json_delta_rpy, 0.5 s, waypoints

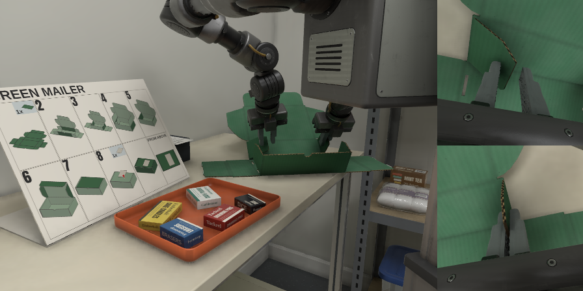R 573 -135 56, 62 -10 -78, -14 -99 1, 2. L 591 55 68, 48 -20 -85, -13 -98 16, 26. Base. Camera -412 444 308, 95 -22 -23, -23 -97 -1

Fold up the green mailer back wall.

{"right": {"position": {"x": 0.1, "y": 1.7, "z": -3.6}, "rotation": {"roll": 0.4, "pitch": 0.1, "yaw": 0.1}, "grip": 0.00}, "left": {"position": {"x": 19.1, "y": -11.7, "z": -20.7}, "rotation": {"roll": -3.7, "pitch": 0.4, "yaw": 0.0}}}
